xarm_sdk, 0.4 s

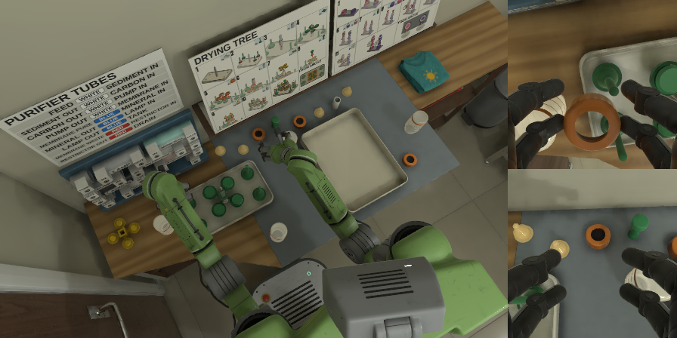R 600 -126 169, 66 1 -75, 1 -100 0, 52, tips 18 -34 147, 18 33 147, -18 33 146, -18 -33 146. L 584 260 160, 13 -2 -99, -18 -98 0, 48, tips 18 32 147, 18 -32 146, -18 -32 146, -18 32 147. Base. Camera 170 171 1397, 29 -15 -95, -47 -88 -1
right.set_servo_cartesian([599.7, -125.8, 168.6, -179.8, -41.0, 0.3])
right.set_gripper_position(348)
right.move_thumb(18.4, -34.2, 146.7)
right.move_index(18.4, 33.4, 146.6)
right.move_middle(-18.4, 33.0, 146.3)
right.move_ring(-18.4, -33.0, 146.2)
left.set_servo_cartesian([584.4, 260.2, 160.4, -179.9, -7.8, -10.3])
left.set_gripper_position(324)
left.move_thumb(18.4, 32.0, 146.8)
left.move_index(18.4, -32.1, 146.4)
left.move_middle(-18.4, -31.9, 146.5)
left.move_ring(-18.4, 32.2, 146.6)
base.move(0.0, 0.0, 0.0)

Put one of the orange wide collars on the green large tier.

right.set_servo_cartesian([591.9, -221.7, 174.2, -180.3, -41.5, 0.4])
right.set_gripper_position(439)
right.move_thumb(18.4, -40.9, 146.6)
right.move_index(18.4, 40.8, 146.5)
right.move_middle(-18.4, 40.3, 146.3)
right.move_ring(-18.4, -40.3, 146.2)
left.set_servo_cartesian([587.4, 159.2, 201.3, -179.8, -7.8, -16.6])
left.set_gripper_position(327)
left.move_thumb(18.4, 32.1, 146.8)
left.move_index(18.4, -32.5, 146.6)
left.move_middle(-18.4, -24.4, 145.4)
left.move_ring(-18.4, 25.8, 145.4)
base.move(0.0, -0.1, 0.0)
